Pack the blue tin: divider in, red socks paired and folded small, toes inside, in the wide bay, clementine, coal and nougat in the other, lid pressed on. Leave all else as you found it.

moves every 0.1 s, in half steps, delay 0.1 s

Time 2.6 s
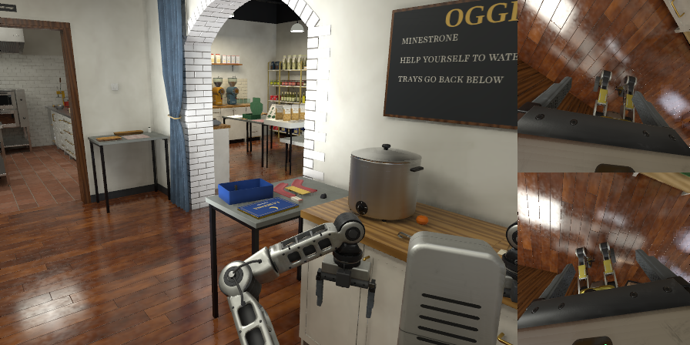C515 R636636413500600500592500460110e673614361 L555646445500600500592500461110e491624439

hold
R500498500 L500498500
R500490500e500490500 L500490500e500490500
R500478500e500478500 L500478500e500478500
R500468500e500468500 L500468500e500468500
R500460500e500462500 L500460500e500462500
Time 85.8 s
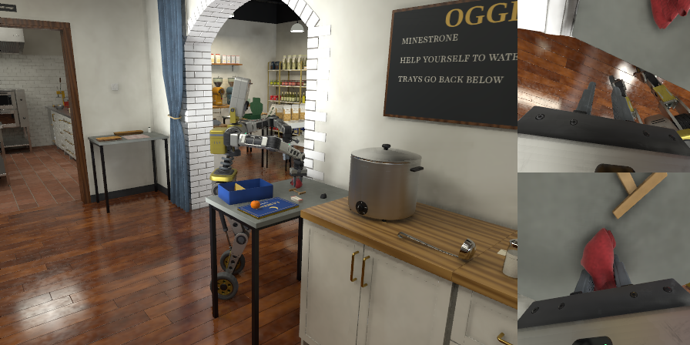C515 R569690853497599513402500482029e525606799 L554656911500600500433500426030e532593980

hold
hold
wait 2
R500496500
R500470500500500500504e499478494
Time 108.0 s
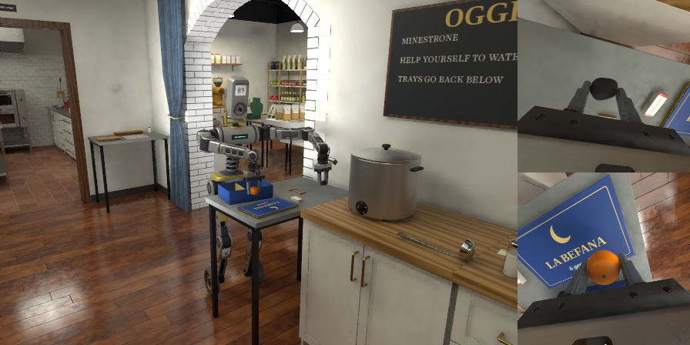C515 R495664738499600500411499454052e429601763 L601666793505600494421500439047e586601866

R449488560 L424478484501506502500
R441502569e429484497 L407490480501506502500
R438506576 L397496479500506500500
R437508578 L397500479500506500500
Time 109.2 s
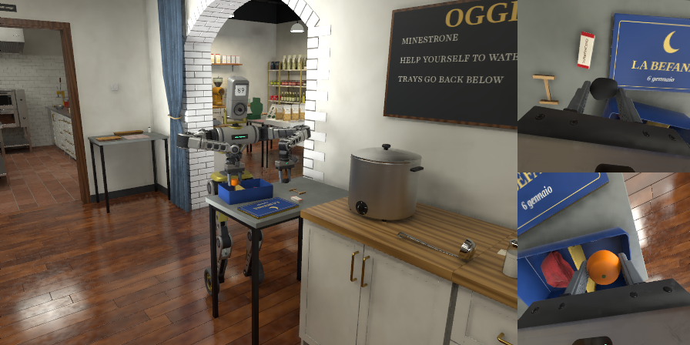C515 R467663771499600500411499454052e396595765 L540660779503600495413501451047e576595844

L423500482500506500500
L446498487
L469500490
L485500495
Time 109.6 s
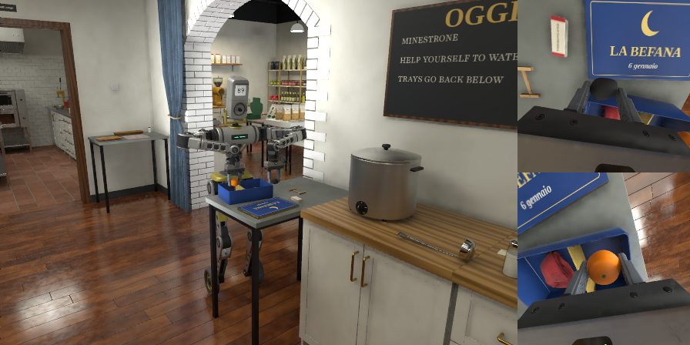C515 R467663771499600500411499454052e396596765 L525660776503600496411501454047e568595834

hold
hold
hold
hold
R500524500
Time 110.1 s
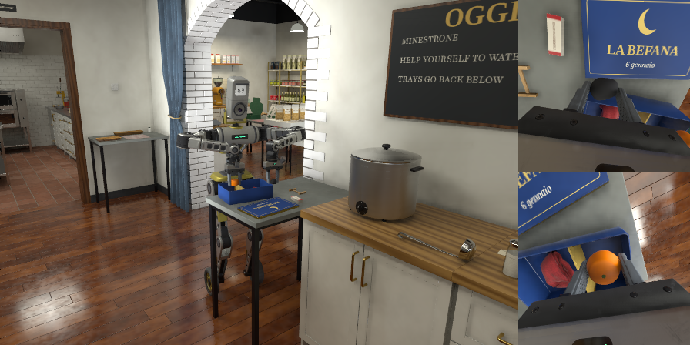C515 R467663771499600500411499454052e396596765 L524660775503600495411501454047e567596833

R501548502499500498500
R501560502
R501558502
R500554500
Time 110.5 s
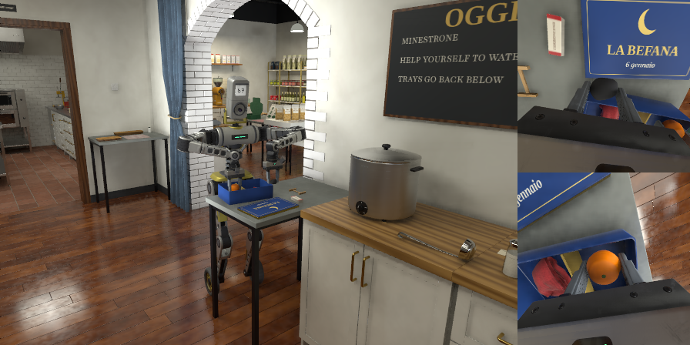C515 R467673771500600500411500454052e397600764 L524660775503600495411501454047e567596833

R500548500
R499542498
R499534498
R502526499
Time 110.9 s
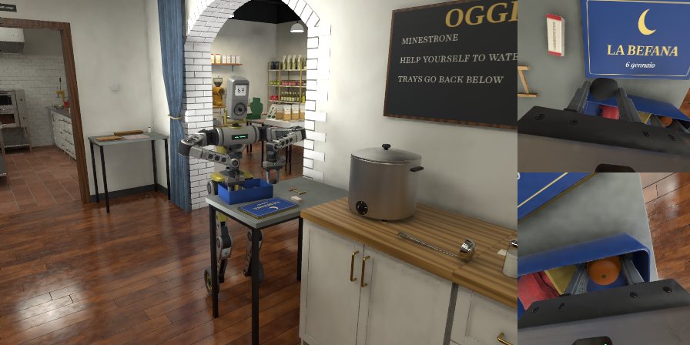C515 R467684771500600500411500454052e399605764 L524660775503600495411501454047e567596833

R500518500
R498512501
R500508500
R500504500
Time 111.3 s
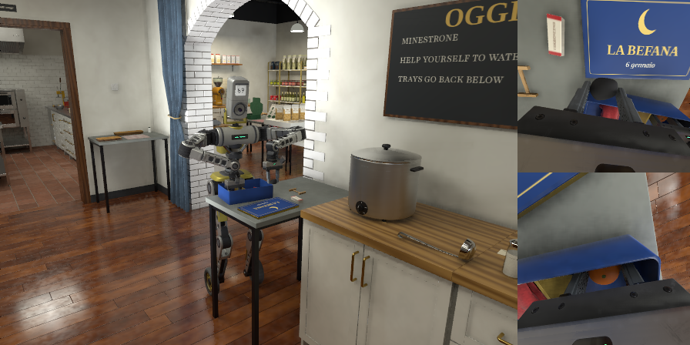C515 R467687771500600500411500454052e399608764 L524660775503600495411501454047e567596833

R500502500500500500514
R500500500500500500510
hold
hold
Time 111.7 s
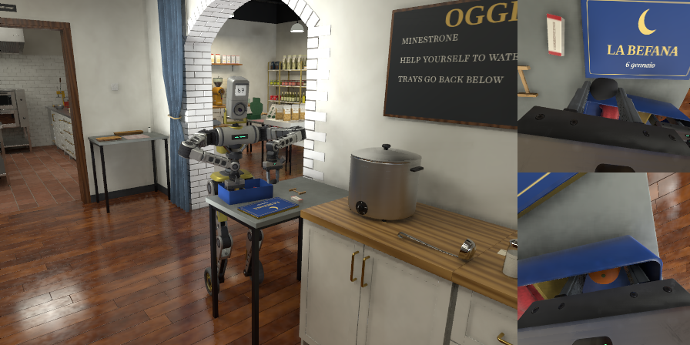C515 R467688771500600500411500454062e399608764 L524660775503600495411501454047e567596833

R500494500
R498462501
R497426499e487460501
R501410497e488450503
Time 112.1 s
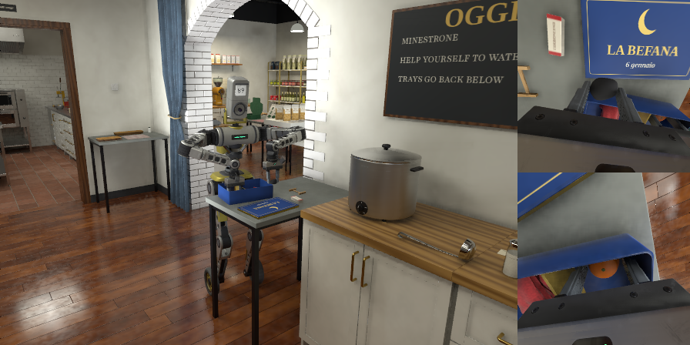C515 R467682771500600500411500454062e399607764 L524660775503600496411501454047e567596833

R500412496500502500505
R487424486501508502500
R473438477501516502506 L494500501
R453456458500530500500 L456500505500502500500
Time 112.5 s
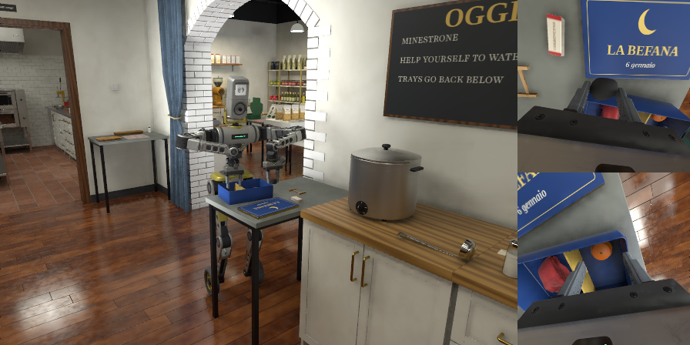C515 R465664769500600499409499458068e395597765 L524660775503600495411501454047e567595833

R436474445500542500504 L416500507
R426484437500548500500 L398500511
R427488434500548500504 L398500515501500502500e447496461
R428488436500548500500e450498529 L402502518e444496463
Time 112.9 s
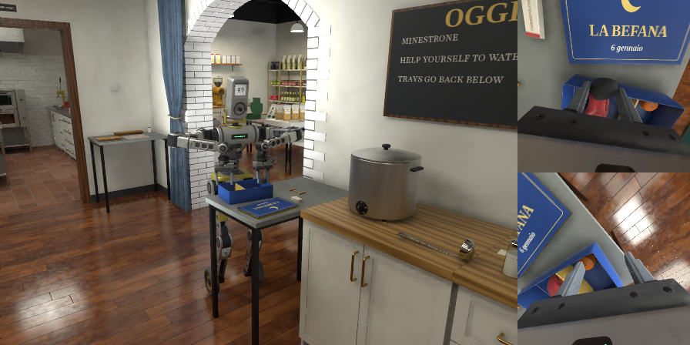C515 R451658757500600500401500488076e382596770 L506660777503600496411501454047e560595827

R428488440500546500503 L402504515e439500463
R436488449500542500500 L403502512e436500465
R448492458501534502500 L404502514
R466494469498524501500 L407502515
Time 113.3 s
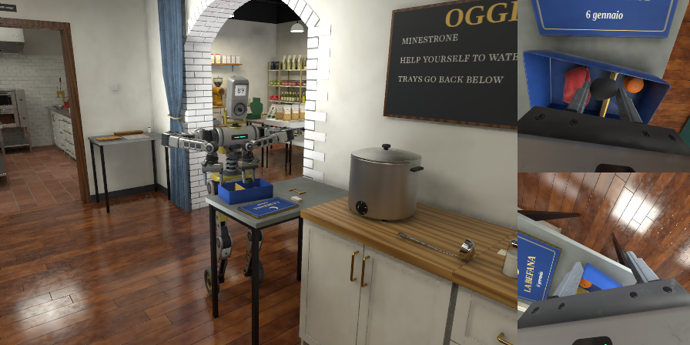C515 R436656744500600500402500522079e372596776 L485661780503600496411501454047e547595819

R480494482498520501500 L410506513
R491496492500536500500 L429520509498502501500
R498498497500560500500 L453536507
R502500499500570500500 L476552502
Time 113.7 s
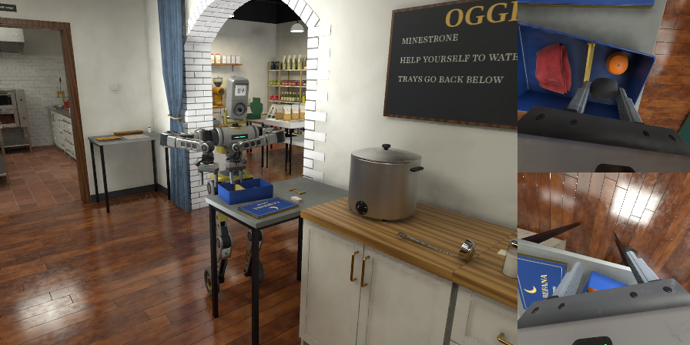C515 R433655741500600500411500545079e370596777 L467664782503600495411500455047e533597813

R502500499500572500500 L491562501
R502500499500572500500 L498564501e492526498
R502500499500572500500e503494498 L499558503e495524499
R500500500500574500500 L501546502
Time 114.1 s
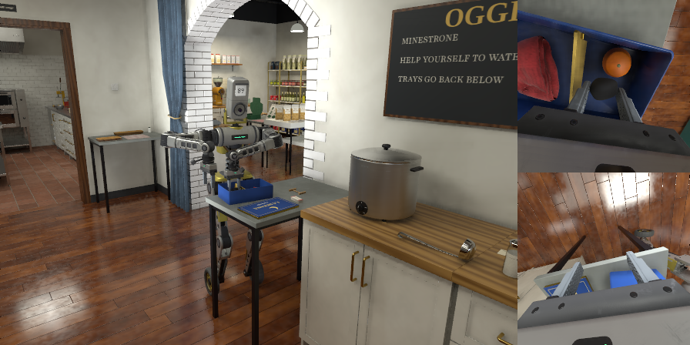C515 R433655740500600500448500585079e370596777 L465678783502600495411500455047e529603812

R500500500500572500500 L501538502
R501500502500566500500 L500530500
R500500500500560500500 L499522498
R500500500500556500500 L500514500
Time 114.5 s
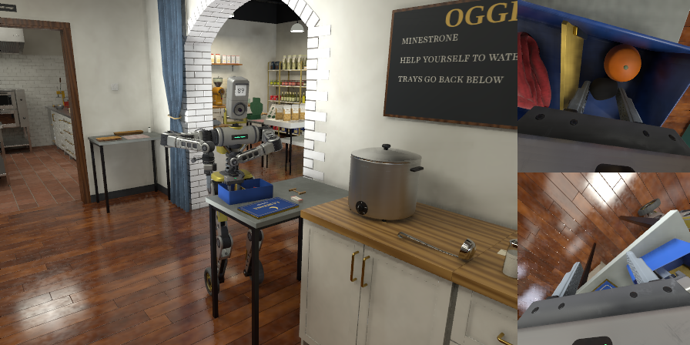C515 R433655740500600500497500600079e371596777 L465685783502600495411500455047e528608812

R500500500500554500500 L501510502
R500500500500554500500e502496499 L500504500
R500500500500550500500
R500500500500532500500
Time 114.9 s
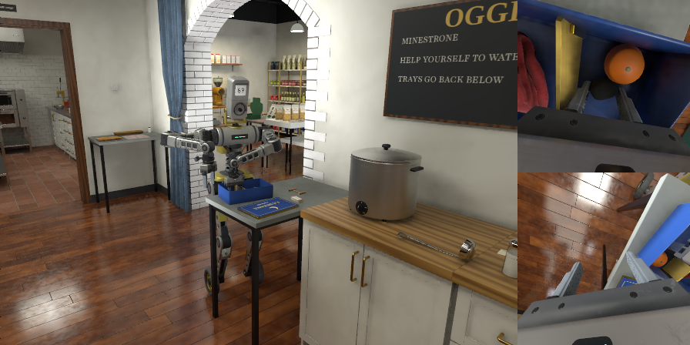C515 R433655740500600500537500593079e371596777 L465687783502600495411500455047e527610812

hold
hold
R502500499500522500500 L497504499500498500514
R503500501500546500500 L495500499500498500509
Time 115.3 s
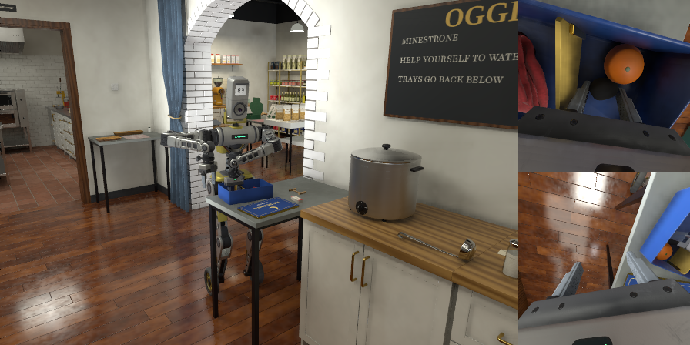C515 R433655740500600500548500588079e371596777 L465687783502600495411500455047e527610812

R501500502500554500500 L497464499
R500498500500552500500 L500424500
R500498500500548500500e502494499 L503406501
R500500500500542500500 L505410501
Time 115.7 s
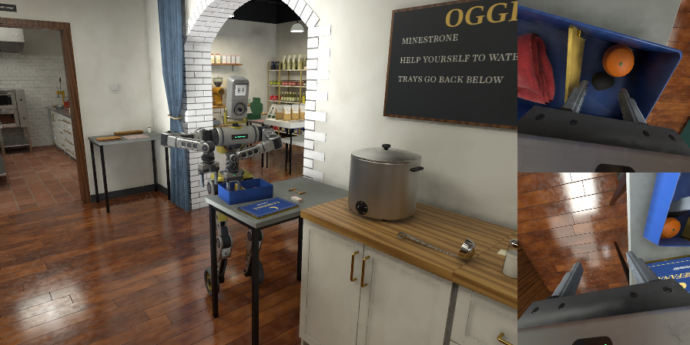C515 R433655741500600500578500563079e371596777 L465677783502600495411500454056e528606812

R500500500500530500500 L522428499
R498500501500516500500 L543448498
R500500500500508500500 L570474497e559478519
L589496494e570488524
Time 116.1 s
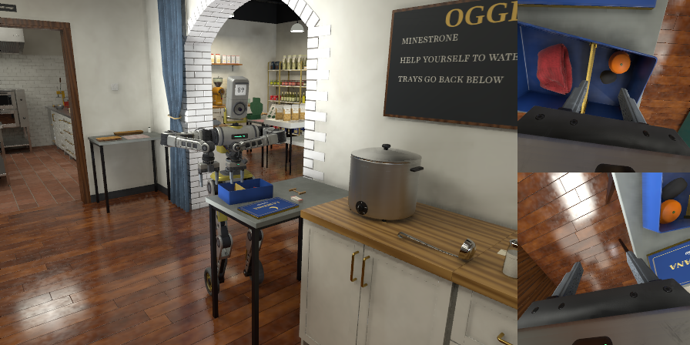C515 R433655741500600500589500546079e371595777 L471662783502600495411500454056e534597814

L599506491
L603506491
L603506494
L602506496
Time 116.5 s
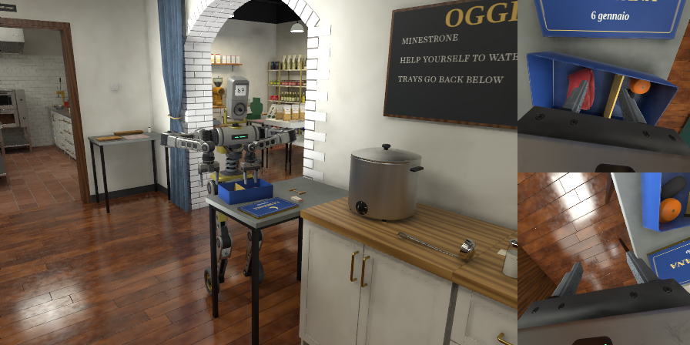C515 R433655741500600500589500545079e371596777 L493663781502600495411499454056e551596820

L600508497499500498500e564498546
L601508495e558494547
L603504494
L604504493500498500500
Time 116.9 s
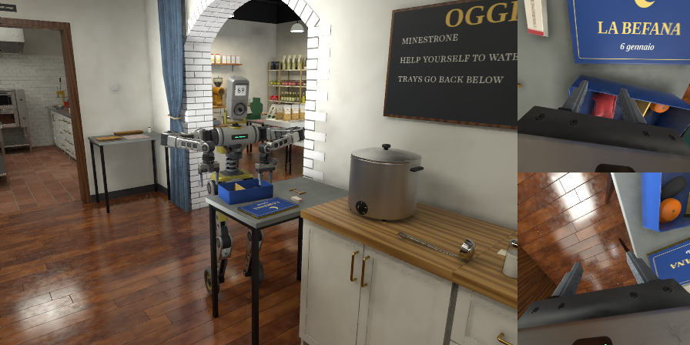C515 R433655741500600500589500546079e371596777 L516665780502600494411500454056e565596831

L604506493
L603506491
L599506491499500498500
L597506492e524504533
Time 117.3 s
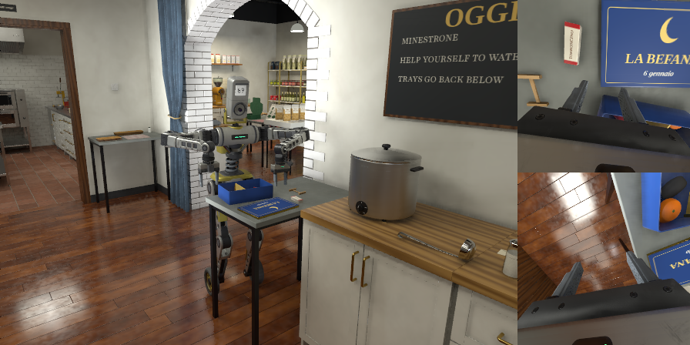C515 R433655741500600500589500546079e371596777 L538666779502600494411499454056e574598841

L591510493e519502528
Re500492500 L582516494e512506521
L560532495
L536546498
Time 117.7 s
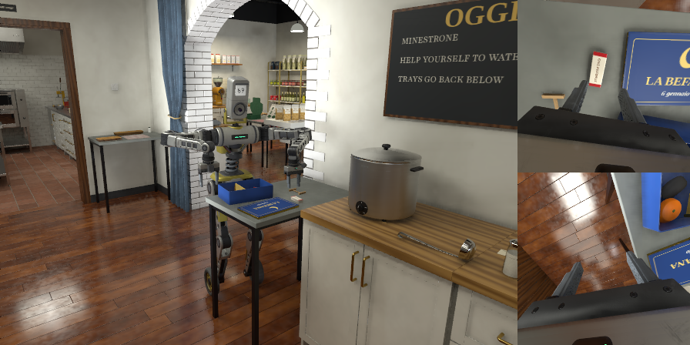C515 R433655741500600500589500546079e371595777 L557669778502600494411499454056e579599848

L516552500
L505546497
L501532497
L499518498
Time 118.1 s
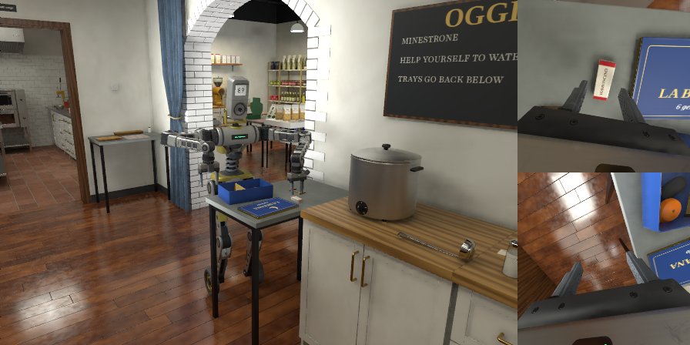C515 R433655741500600500589500546079e371595777 L561679777503600494411500454056e579604847

L500508500
L500504500
hold
hold
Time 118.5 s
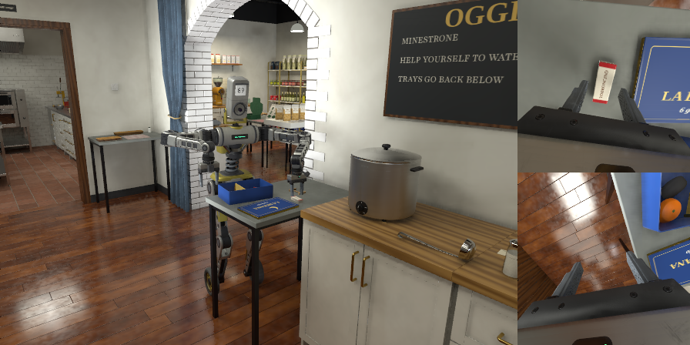C515 R433655741500600500589500546079e371595777 L561681777503600494411500454056e578606847

L500510500500500500495
L500520500
L502526499499500498495
L501526497
L500524500
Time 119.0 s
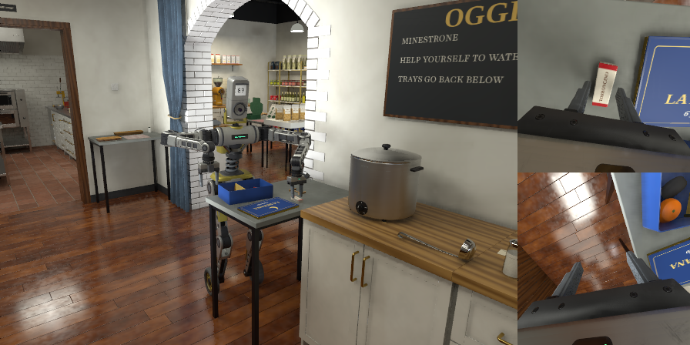C515 R433655741500600500589500546079e371595777 L561685777503600494411500454046e578608847

L500518500
L500512500
L500508500500500500495
hold
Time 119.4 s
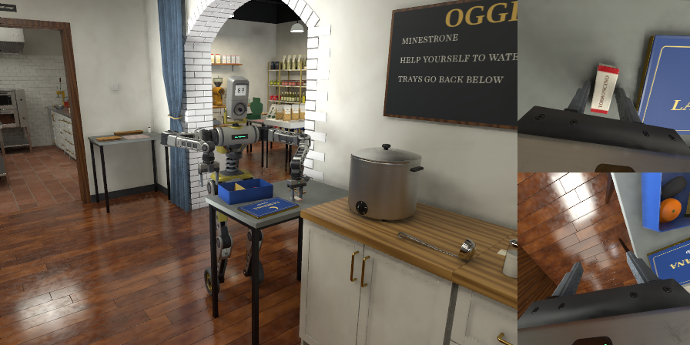C515 R433655741500600500589500546079e371595777 L561689777503600493411500454046e577610846

L500500500500500500495
L500500500
L500500500500500500495
hold
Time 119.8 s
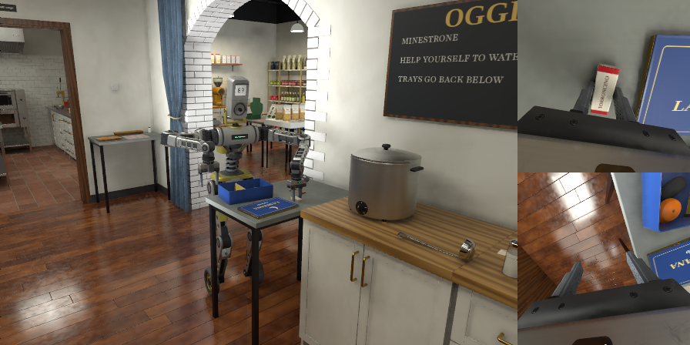C515 R433655741500600500589500546079e371595777 L561689777503600494411500454036e577610846

L500500500500500500495
hold
L498494501
L489460502e504472502
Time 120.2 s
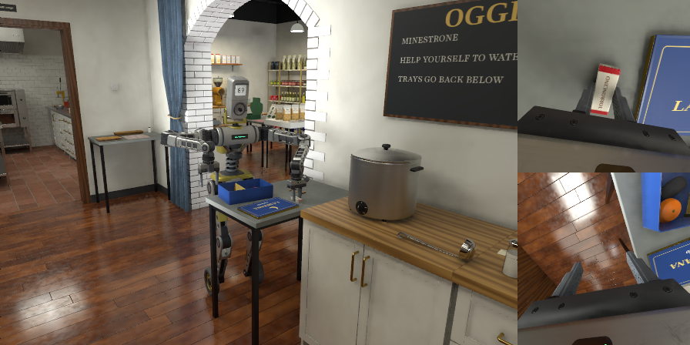C515 R433655741500600500589500546079e371595777 L561689777503600493411500454031e577610846

L477422504
L468408505
L462416506501502502500
L448434507501512502500
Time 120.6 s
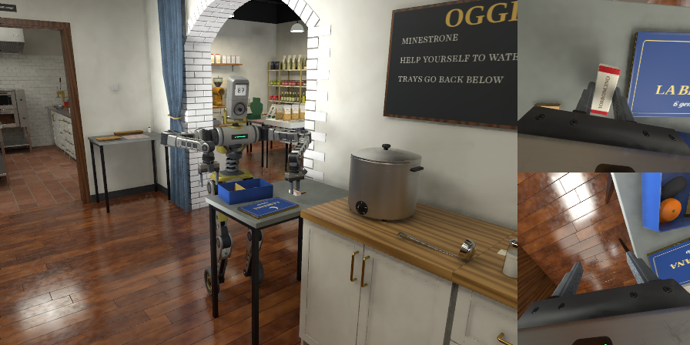C515 R433655741500600500589500546079e371595777 L556676778504600493411500454031e578603847

L433454511502524499500
L411472515502540499500e486482480
L394488517500552500500e477484469
L387496517500554500500
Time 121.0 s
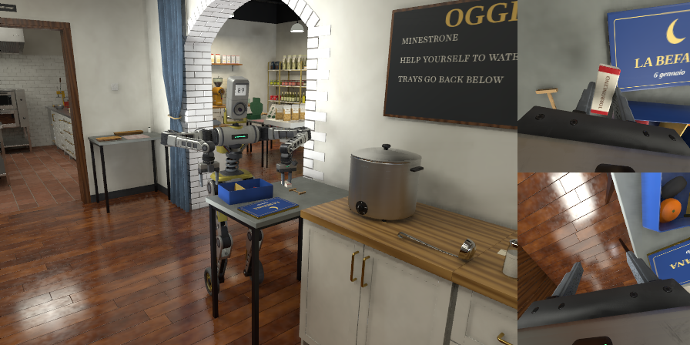C515 R433655741500600500589500546079e371594777 L542665780502600493405500470031e577598845

L386500518501554502500
L383498517501556502500
L382498520500556500500
L382498520500556500500e444498447
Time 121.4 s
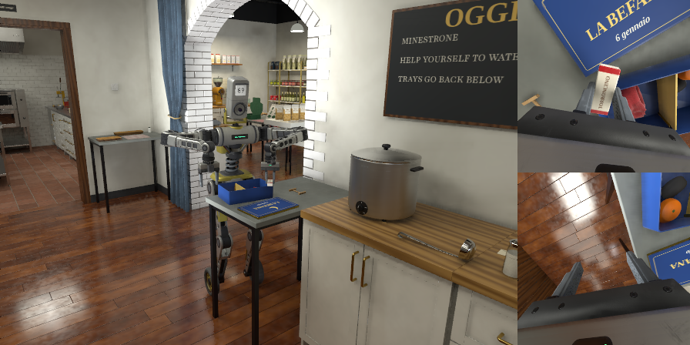C515 R433655741500600500589500546079e371595777 L517664783499600493401500512031e569597835

L382500520501554502500e438494448
L381500518501554502500
L382500520500554500500
L382498520498556501500
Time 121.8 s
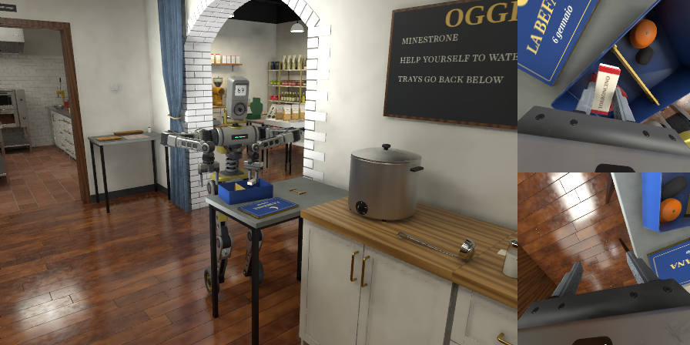C515 R433655741500600500589500546079e371595777 L490664788497600494414500551031e555596823

L385498521498554501500
L398500520500548500500
L415498517501540502500
L442498511501528502500
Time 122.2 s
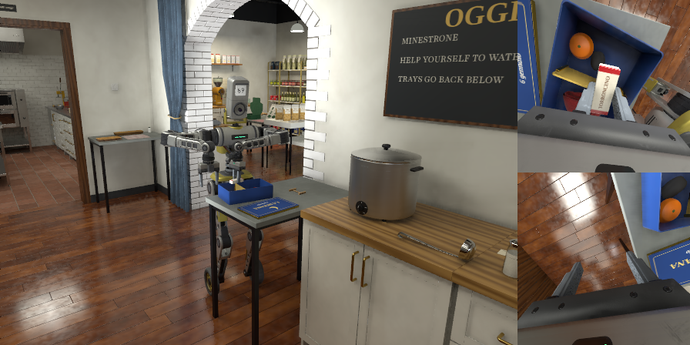C515 R433655741500600500589500546079e371595777 L466664792495600496441501581031e537598814

L465498507500518500500
L483498503
hold
hold
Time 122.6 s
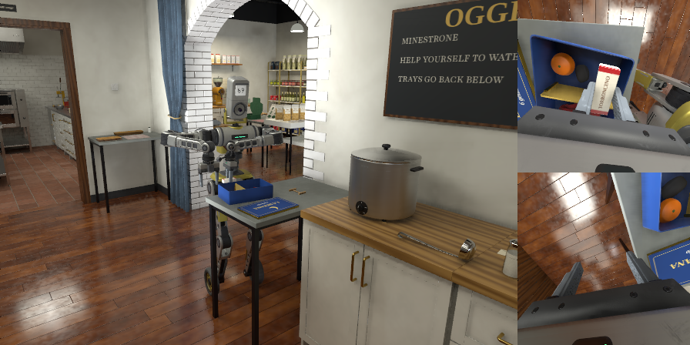C515 R433655741500600500589500546079e371595777 L457663794494600497454500589031e529599812

L500522500499500503500e500502500
L499546503e499520498
L499558503e496530498
L499560503
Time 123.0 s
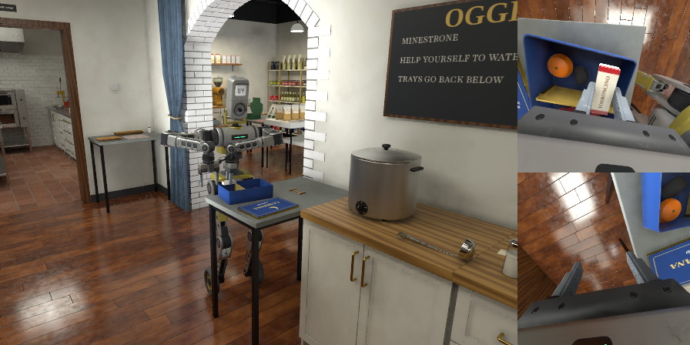C515 R433655741500600500589500546079e371595777 L457668794493600497454500589031e529601812

L500556500
L499544498
L500540500
L500536500
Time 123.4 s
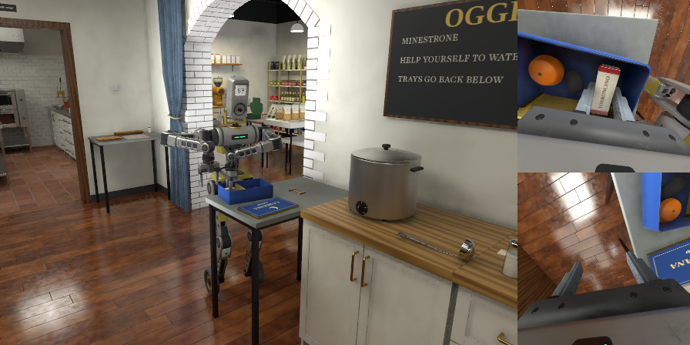C515 R433655741500600500589500546079e371595777 L456680794493600497454500589031e528607812

L502526499
L502518499
L500512500
L498508501
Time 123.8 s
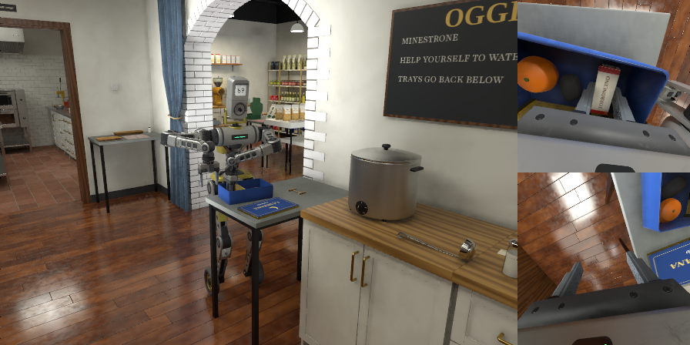C515 R433655741500600500589500546079e371595777 L457686794493600497454500589031e528611812

hold
L500500500500500500515
L502500499500500500508
hold
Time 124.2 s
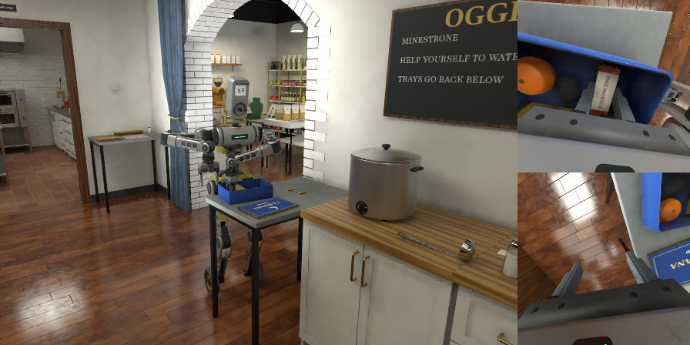C515 R433655741500600500589500546079e371595777 L456687794493600497454500589045e527612812

hold
L500494500
L500460500
L500426500e508454498
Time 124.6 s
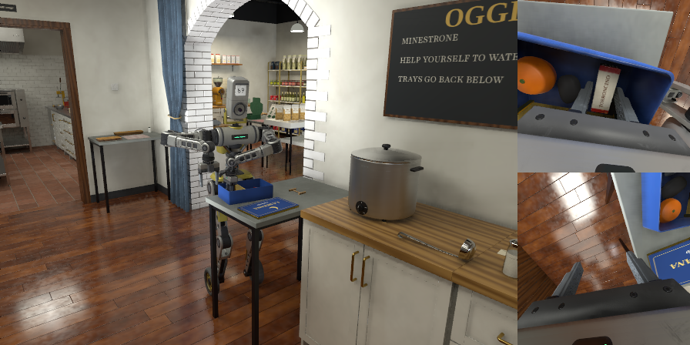C515 R433655741500600500589500546079e371595777 L456687794493600497454500589039e527612812

L501412502
L503416501500498500503
L508430498502488499500
L514446496503476498507
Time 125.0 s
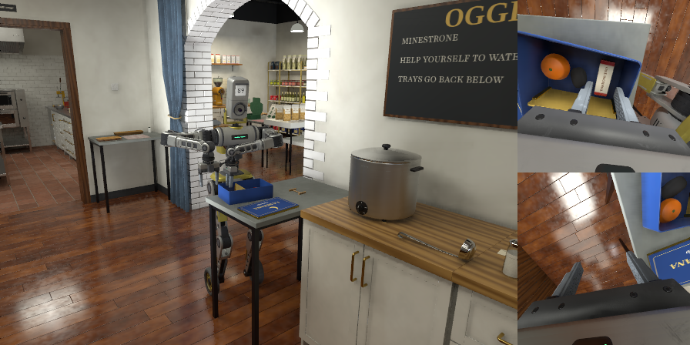C515 R433655741500600500589500546079e371595777 L457670794493600496454500589042e530602812

L525460492508452498500
L538470490511430498508e523476508
L544480488512420497500e526480508
L546486487511418496508
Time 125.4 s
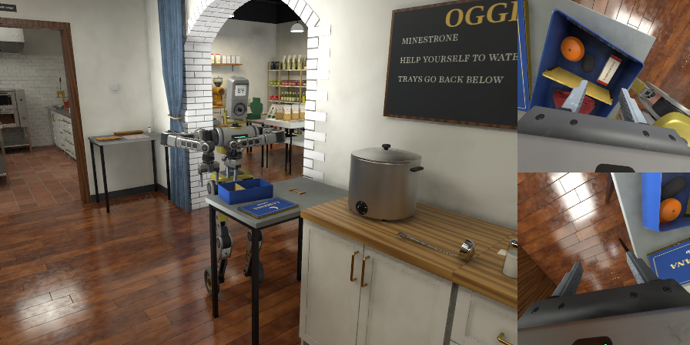C515 R433655741500600500589500546079e371595777 L462660792495600499426497568057e534596814

L543488487511418496500
L543488487512420497508
L544490488512420497500
L544490488511422496505
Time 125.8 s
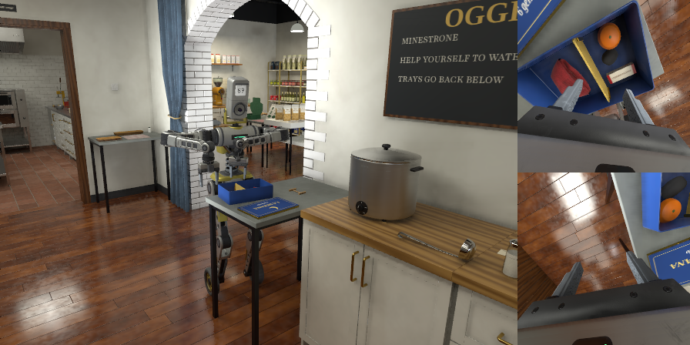C515 R433655741500600500589500546079e371595777 L472657790496600506401495512073e540594816

L538490490510430497500e529488513
L532492491508442498500e523486512
L522494494506460499500
L512496497504478500500
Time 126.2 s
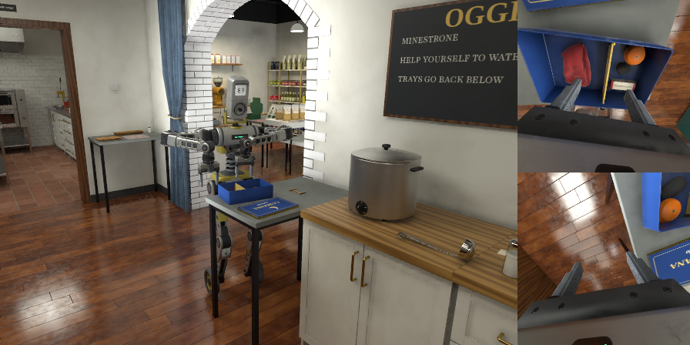C515 R433655741500600500589500546079e371595777 L480655787493599511408498460078e546592818

L506498499502490499500
L502500499500496500505
L500502500500500500500
hold
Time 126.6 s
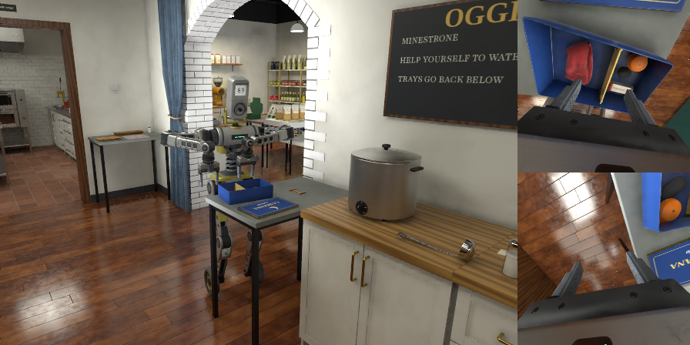C515 R433655741500600500589500546079e371595777 L482654787492599512414499450082e547592819

L498500501500502500497
hold
L500500500500500500500
hold
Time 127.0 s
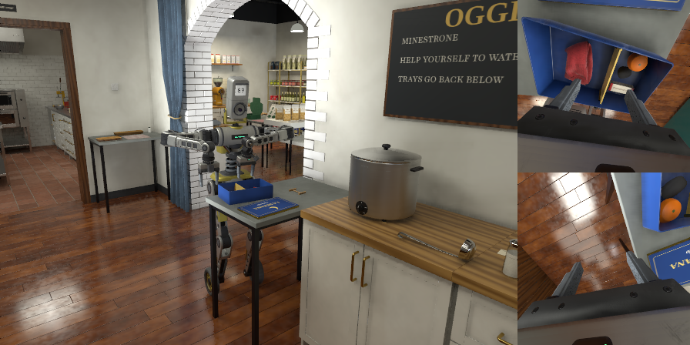C515 R433655741500600500589500546079e371595777 L482655787492599512413499450080e547592819

hold
R544504488501494497500 L545504481496496500500
R589506478503490494500 L586508461491492501500
R609508473504490495500 L606512452490492503500
R607508473503490494500 L603512454490492503500
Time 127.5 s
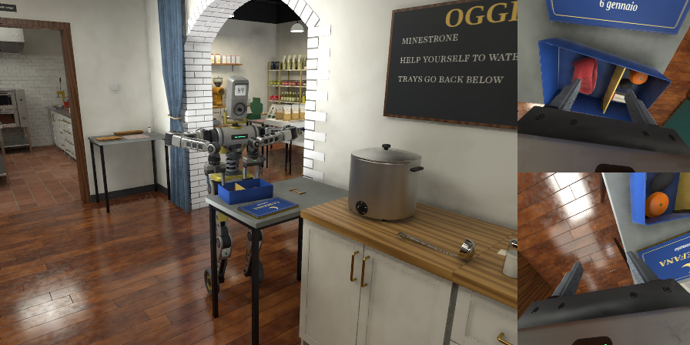C515 R446656738503600502587497550079e378594772 L494656782491599507415496447080e553593822

R602510473504490491500 L599510459489492502500e548506535
R601510471505490493500 L597510460489490502500e543504535
R602512469503490494500 L601510460489490502500e537506532
R600514470503490494500 L602510461489492502500
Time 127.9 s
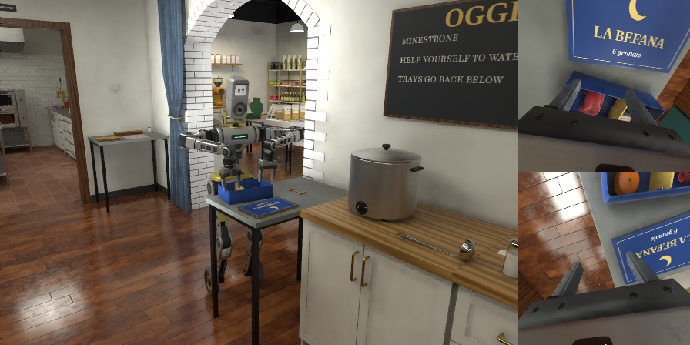C515 R468658732507600506582491556079e399595764 L516658773489599499419491442080e564595830

R592512472503488494500 L593512462489492502500
R583512475502490492500 L583516463489492502500
R562528480501494495500 L565530472494494501500
R544544484501496497500 L544542479496496500500
